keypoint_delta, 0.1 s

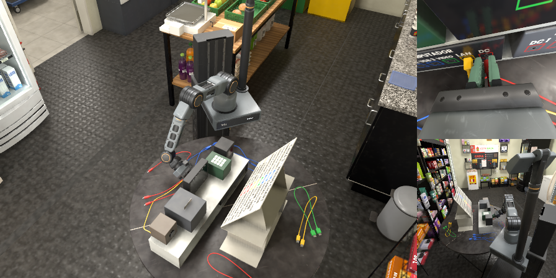R -64 1470 1130, 74 50 -46, -53 0 -85, 12. Base. Camera 1535, 1 72 70, 100 -1 0

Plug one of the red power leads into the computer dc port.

R503500499493500489505500509 B500500500
